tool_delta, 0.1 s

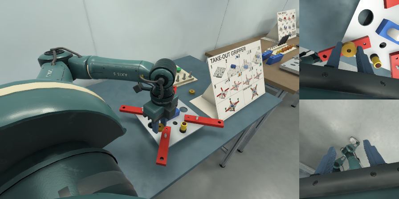R 485 357 -226, 0 100 0, -5 0 -100, 60. L 34 398 330, -1 100 0, 71 1 70, 31. Base. Head 50 40. Camera 524, 0 64 77, 100 0 0

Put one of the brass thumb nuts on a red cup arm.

R500500500 L484513496500500500470 B500500500
